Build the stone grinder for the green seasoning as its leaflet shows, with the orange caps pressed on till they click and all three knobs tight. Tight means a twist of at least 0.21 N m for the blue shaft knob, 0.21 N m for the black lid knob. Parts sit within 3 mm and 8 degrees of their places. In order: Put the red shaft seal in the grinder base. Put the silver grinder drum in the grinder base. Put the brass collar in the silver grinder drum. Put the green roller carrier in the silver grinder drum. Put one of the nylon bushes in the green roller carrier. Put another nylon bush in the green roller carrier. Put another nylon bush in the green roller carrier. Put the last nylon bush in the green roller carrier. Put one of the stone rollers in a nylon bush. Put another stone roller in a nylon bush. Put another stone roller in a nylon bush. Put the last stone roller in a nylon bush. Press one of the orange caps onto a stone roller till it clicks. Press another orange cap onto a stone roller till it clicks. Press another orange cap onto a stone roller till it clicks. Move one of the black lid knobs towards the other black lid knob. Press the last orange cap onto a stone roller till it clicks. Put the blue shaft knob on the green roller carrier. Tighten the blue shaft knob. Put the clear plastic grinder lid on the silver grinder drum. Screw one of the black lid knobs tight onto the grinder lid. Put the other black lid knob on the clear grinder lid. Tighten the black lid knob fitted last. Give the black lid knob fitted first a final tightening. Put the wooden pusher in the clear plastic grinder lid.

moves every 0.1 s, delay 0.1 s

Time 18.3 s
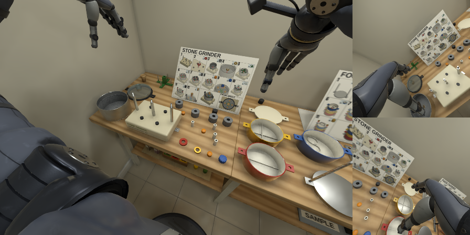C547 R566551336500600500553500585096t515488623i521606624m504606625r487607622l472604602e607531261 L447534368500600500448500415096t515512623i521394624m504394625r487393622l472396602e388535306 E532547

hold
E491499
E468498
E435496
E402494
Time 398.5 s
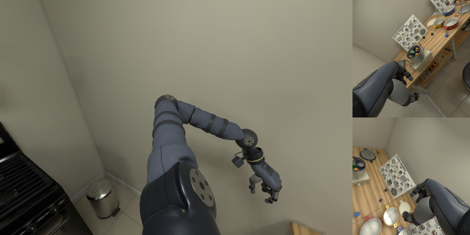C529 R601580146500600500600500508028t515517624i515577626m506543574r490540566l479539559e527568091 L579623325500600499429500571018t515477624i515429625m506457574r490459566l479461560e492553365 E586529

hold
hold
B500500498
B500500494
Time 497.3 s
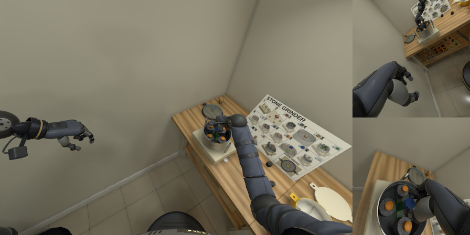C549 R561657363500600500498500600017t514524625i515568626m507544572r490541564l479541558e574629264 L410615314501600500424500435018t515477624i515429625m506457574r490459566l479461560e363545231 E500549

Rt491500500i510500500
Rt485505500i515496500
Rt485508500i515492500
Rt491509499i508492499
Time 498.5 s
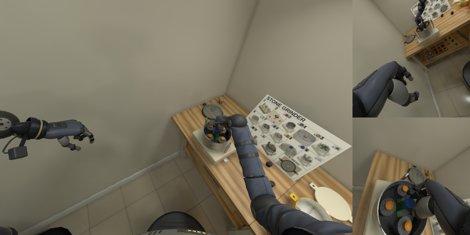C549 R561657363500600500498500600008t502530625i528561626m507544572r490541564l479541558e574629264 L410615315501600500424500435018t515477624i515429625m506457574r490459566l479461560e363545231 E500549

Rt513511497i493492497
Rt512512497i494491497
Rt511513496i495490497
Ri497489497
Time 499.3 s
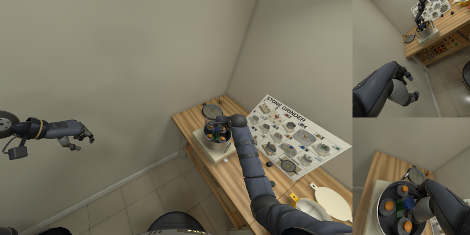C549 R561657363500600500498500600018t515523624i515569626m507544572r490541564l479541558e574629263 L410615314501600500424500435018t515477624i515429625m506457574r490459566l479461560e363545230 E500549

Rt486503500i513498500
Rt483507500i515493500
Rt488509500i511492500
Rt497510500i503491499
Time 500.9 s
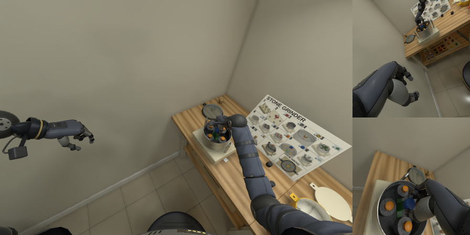C549 R561658363500600500498500600014t512526625i518566626m507544572r490541564l479541558e574629263 L410615314501600500424500435018t515477624i515429625m506457574r490459566l479461560e363545230 E500549

Rt501496499i498505500
Rt500496500i499505500
Rt496498500i504503500
Rt489501500i511499500
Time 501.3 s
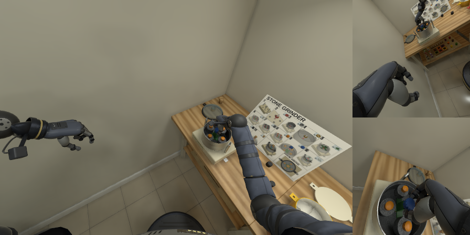C549 R561658363500600500498500600020t515522624i515570626m507544572r490541564l479541558e574629263 L410615314501600500424500435018t515477624i515429625m506457574r490459566l479461560e363545231 E500549

Rt484506500i516495500
Rt485508500i514492500
Rt493509500i506492499
Rt503511499i498490498
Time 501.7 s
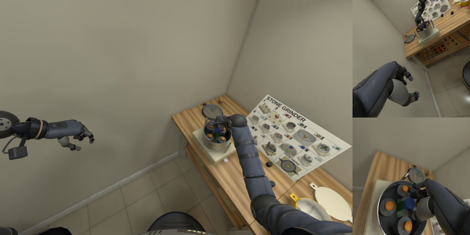C549 R561658363500600500498500600015t499526625i531567626m507544572r490541564l479541558e574629264 L410615314501600500424500435018t515477624i515429625m506457574r490459566l479461560e363545231 E500549

Rt509513499i493488497
Rt512509500i494490498
hold
Rt511508499i494493497
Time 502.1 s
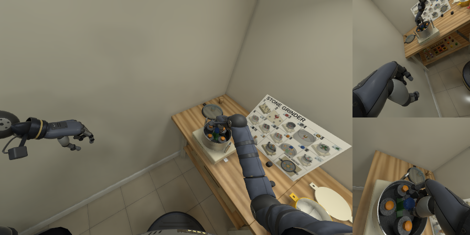C549 R561658363500600500498500600005t499532625i530560625m507544572r490541564l479541558e574629264 L410615315501600500424500435018t515477624i515429625m506457574r490459566l479461560e363545231 E500549

Rt511508498i493493496
Rt512509498i492493497
Rt513510497i493492497
Rt513511497i493491497
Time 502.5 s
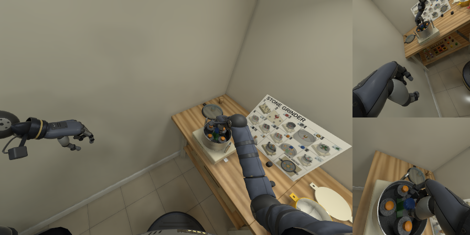C549 R561658363500600500498500600010t504528625i526563625m507544572r490541564l479541558e574629263 L410615314501600500424500435018t515477624i515429625m506457574r490459566l479461560e363545230 E500549

Rt512512496i494490496
Rt510513496
Rt504500499i496501500
Rt502498499i498504500
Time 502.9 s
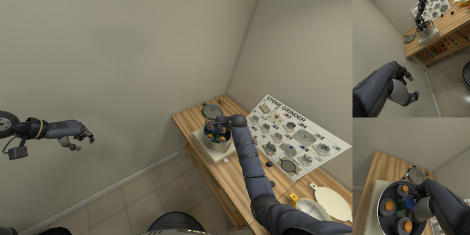C549 R561658363500600500498500600015t514525625i516566625m507544572r490541564l479541558e574629263 L410615314501600500424500435018t515477624i515429625m506457574r490459566l479461560e363545230 E500549

Rt501496500i499505500
Rt498497500i502504500
Rt491499500i508501500
Rt485504500i514496500
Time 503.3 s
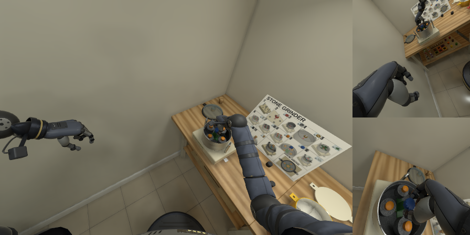C549 R561657363500600500498500600021t515522624i516571625m507544572r490541564l479541558e574629264 L410615315501600500424500435018t515477624i515429625m506457574r490459566l479461560e363545231 E500549

Rt484508500i515493500
Rt490509500i510492500
Rt499510500i501491499
Rt507512500i494488498
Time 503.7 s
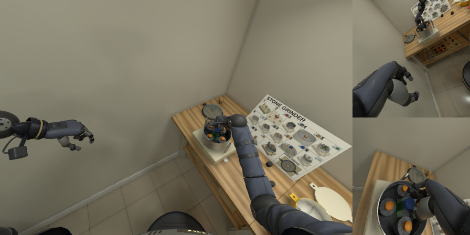C549 R561658363500600500498500600010t497529624i533564626m507544572r490541564l479541558e574629264 L410615314501600500424500435018t515477624i515429625m506457574r490459566l479461560e363545231 E500549

Rt510513499i492487497
Rt511508500i495492498
Rt511508499i495493497
Rt512507499i494493497
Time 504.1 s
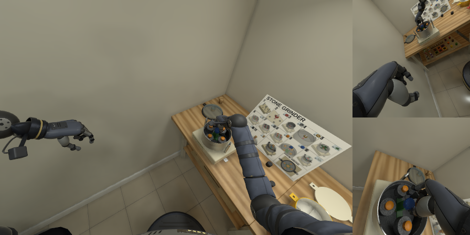C549 R561657363500600500498500600005t499532625i529560626m507544572r490541564l479541558e574629264 L410615315501600500424500435018t515477624i515429625m506457574r490459566l479461560e363545231 E500549

Rt512508498i493493496
Rt513509497i493492496
Rt513510497i493492497
R500500500t513511497i494491497
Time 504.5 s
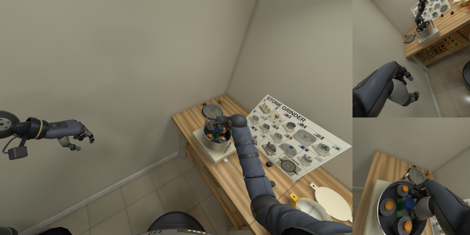C549 R561658363500600500498500600011t505528625i524564625m507544572r490541564l479541558e574629263 L410615314501600500424500435018t515477624i515429625m506457574r490459566l479461560e363545230 E500549

Rt511512497i495490497
Rt509513497i497489497
Rt503499500i497502500
Rt502496499i499505500
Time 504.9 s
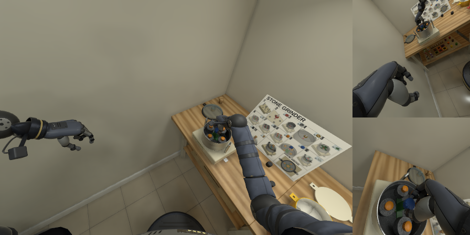C549 R561658364500600500498500600015t514526625i516566625m507544572r490541564l479541558e574629264 L410615314501600500424500435018t515477624i515429625m506457574r490459566l479461560e363545230 E500549

Rt500496499i500505500
Rt495498500i506503500
Rt488501500i512499500
Rt484506500i516494500
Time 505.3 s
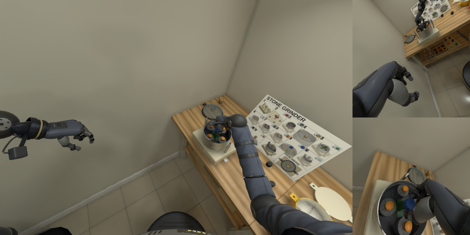C549 R561658364500600500498500600021t512522624i519572626m507544572r490541564l479541558e574629264 L410615314501600500424500435018t515477624i515429625m506457574r490459566l479461560e363545231 E500549

Rt486508500i513492500
Rt495510500i505491499
Rt504512499i496489498
Rt510513499i492487497
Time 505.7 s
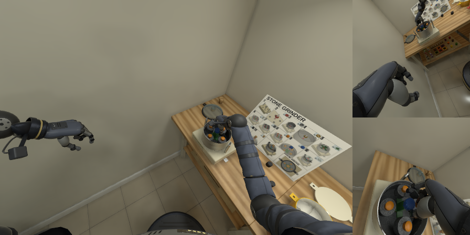C549 R561658364500600500498500600010t497529625i533563625m507544572r490541564l479541558e574629264 L410615314501600500424500435018t515477624i515429625m506457574r490459566l479461560e363545231 E500549

R500500500t512509500i494491498
Ri495493498
Rt512508499i495493497
Rt512508498i494493497
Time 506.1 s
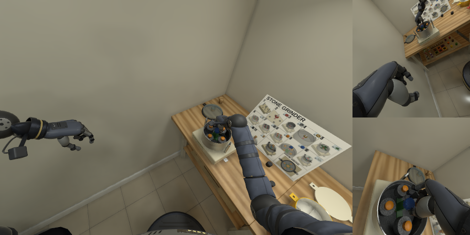C549 R561658364500600500498500600006t500531625i529560625m507544572r490541564l479541558e574629264 L410615315501600500424500435018t515477624i515429625m506457574r490459566l479461560e363545231 E500549

Rt513509498i493493497
Rt513509497i492492496
Rt513511497i493491497
Rt512512497i494490497
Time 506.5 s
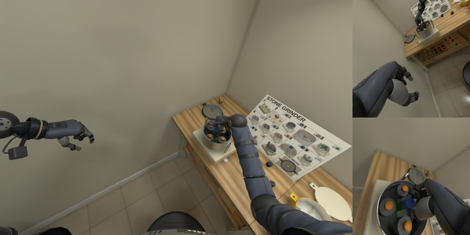C549 R561658363500600500498500600011t506528625i523564626m507544572r490541564l479541558e574629263 L410615314501600500424500435018t515477624i515429625m506457574r490459566l479461560e363545230 E500549

Ri496489497
Rt504499500i496502500
Rt502496499i498504500
Rt501495499i499505500
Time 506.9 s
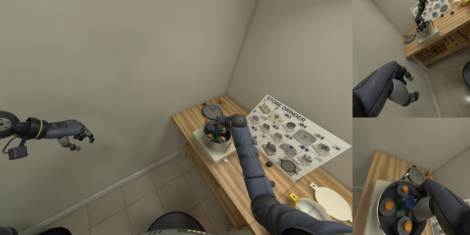C549 R561658364500600500498500600015t514526625i515567626m507544572r490541564l479541558e574629263 L410615314501600500424500435018t515477624i515429625m506457574r490459566l479461560e363545230 E500549

Rt497497500i503504500
Rt490500500i510500500
Rt484505500i515496500
Rt485508500i515492500
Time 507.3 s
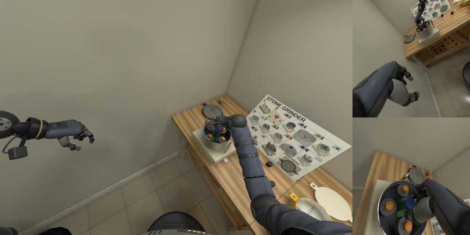C549 R561658363500600500498500600021t511521625i519572626m507544572r490541564l479541558e574629263 L410615314501600500424500435018t515477624i515429625m506457574r490459566l479461560e363545231 E500549

R500500500t492509500i508492500
Rt502511500i500490499
Rt508513499i493488497
Rt510513498i493488496
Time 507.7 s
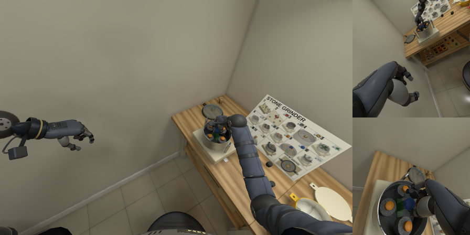C549 R561658363500600500498500600006t498531625i531560625m507544572r490541564l479541558e574629263 L410615315501600500424500435018t515477624i515429625m506457574r490459566l479461560e363545231 E500549

Rt511508499i495492497
Rt512507499i495493497
Rt512508499i494494497
Rt513509498i493494497
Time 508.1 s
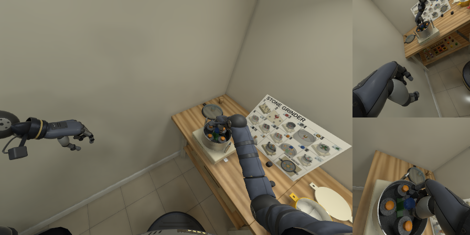C549 R561658363500600500498500600006t500531624i529559625m507544572r490541564l479541558e574629263 L410615314501600500424500435018t515477624i515429625m506457574r490459566l479461560e363545231 E500549

Rt513510498i493493497
Rt513511497i493492497
Rt512512497i494490497
Rt511513497i495489497
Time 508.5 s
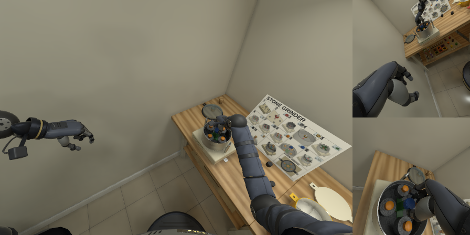C549 R561658363500600500498500600013t509526625i521565626m507544572r490541564l479541558e574629263 L410615314501600500424500435018t515477624i515429625m506457574r490459566l479461560e363545230 E500549

Rt509513496i497489497
Rt503498499i497503500
Rt501495499i499506500
Rt499496500i501505500
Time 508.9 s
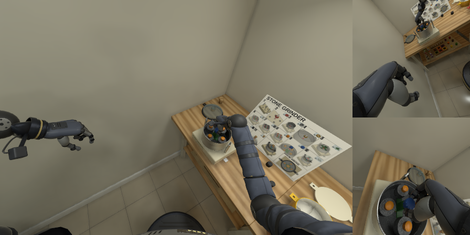C549 R561658364500600500498500600015t515525625i515567626m507544572r490541564l479541558e574629263 L410615314501600500424500435018t515477624i515429625m506457574r490459566l479461560e363545230 E500549

Rt493498500i507502500
Rt486503500i513497500
Rt483507500i515493500
Rt488509500i511492500
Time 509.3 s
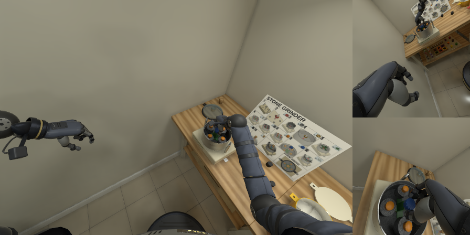C549 R561658363500600500498500600019t505523624i525570626m507544572r490541564l479541558e574629263 L410615315501600500424500435018t515477624i515429625m506457574r490459566l479461560e363545231 E500549

Rt497510500i503491499
Rt506512500i496489498
Rt510513499i493487497
Rt512509500i495492498
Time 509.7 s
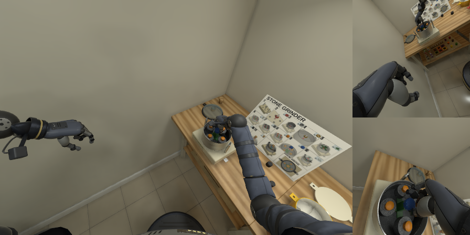C549 R561658363500600500498500600006t498531625i531559625m507544572r490541564l479541558e574629264 L410615315501600500424500435018t515477624i515429625m506457574r490459566l479461560e363545231 E500549

Rt511508499i494493497
Rt512508499
Rt512509498i493493497
Rt512510498i493493497
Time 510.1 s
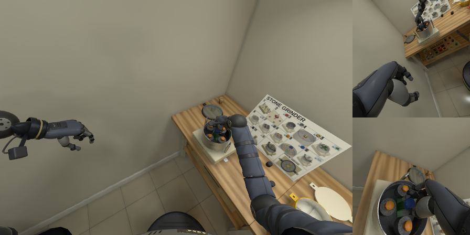C549 R561658363500600500498500600008t502530625i528560625m507544572r490541564l479541558e574629263 L410615315501600500424500435018t515477624i515429625m506457574r490459566l479461560e363545231 E500549

Rt513510497i493493497
Rt512512496i493491496
Rt511513496i494490496
Rt509513496
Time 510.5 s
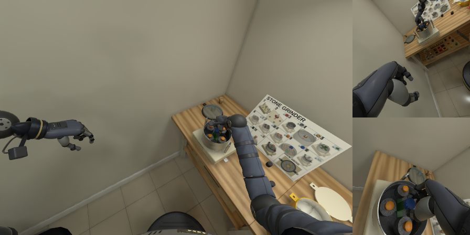C549 R561658363500600500498500600014t509526625i520565626m507544572r490541564l479541558e574629263 L410615314501600500424500435018t515477624i515429625m506457574r490459566l479461560e363545231 E500549

Rt503499499i497502500
Rt501496499i499505500
Rt501496500i500506500
Rt496498500i504503500
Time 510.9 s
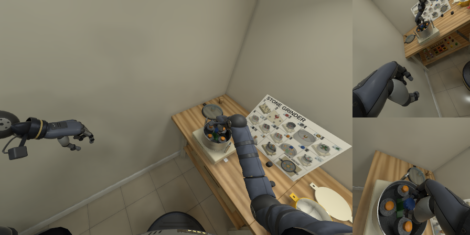C549 R561658363500600500498500600018t515524624i515568625m507544572r490541564l479541558e574629263 L410615314501600500424500435018t515477624i515429625m506457574r490459566l479461560e363545230 E500549

Rt489501500i511499500
Rt484506500i516494500
Rt485508500i514492500
Rt493509500i506492500
